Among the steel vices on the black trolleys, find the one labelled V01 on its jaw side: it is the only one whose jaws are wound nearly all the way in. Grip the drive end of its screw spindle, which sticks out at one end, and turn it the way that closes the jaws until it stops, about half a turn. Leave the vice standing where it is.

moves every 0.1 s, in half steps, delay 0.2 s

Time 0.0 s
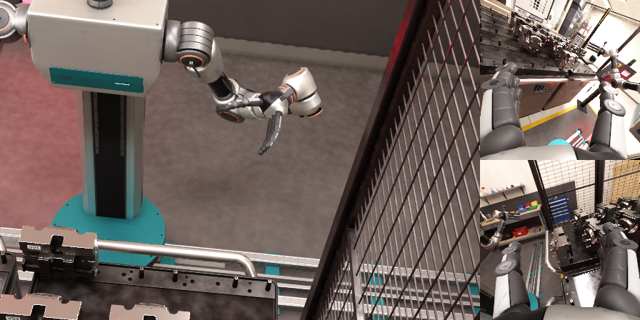C546 R373814517598507484483515403126t500425645i523574647m500574647r477574647e317849602 L545826603437510423428458555126t500576645i523426647m500426647r477426647e542882687

hold
Li500498499r500498499
Li500490495r500490495
Li500486493r500486493
Li500480489r500480489
Li500485491r500485491
Li500487491r500487491
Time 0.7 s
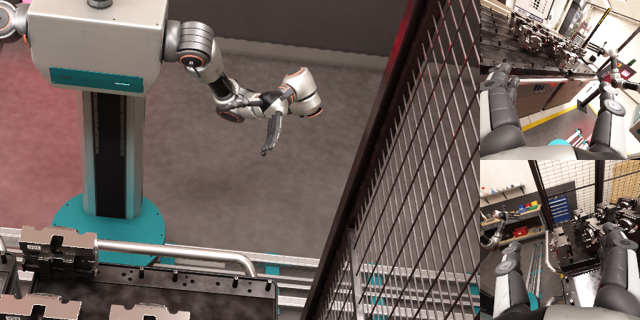C546 R373814517598507484483515403126t500425645i523574647m500574647r477574647e317849602 L545826603437510423428458555126t500576645i523413640m500426647r477413640e542882687

Li500490492r500490492
hold
Lt500499500m500501500
L492486474502500501500t500494500i500499499m500506500r500499499
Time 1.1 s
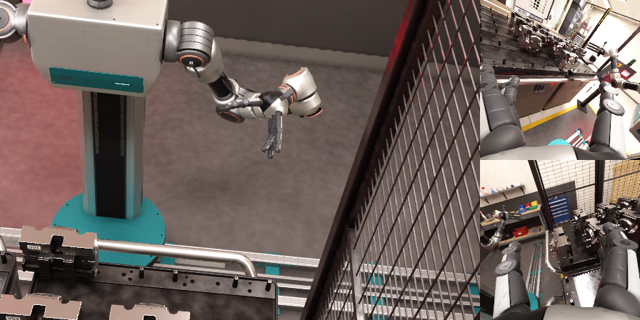C546 R373814517598507484483515403126t500425645i523574647m500574647r477574647e317849602 L545826603437510423428458555126t500576645i523398630m500426647r477398630e542882687

L479464437504498500500t500488500m500512500
L474452410507496500500t500488500m500512500
L473448405509496501500t500490500m500511500
L470446406509496501500t500492500m500511500
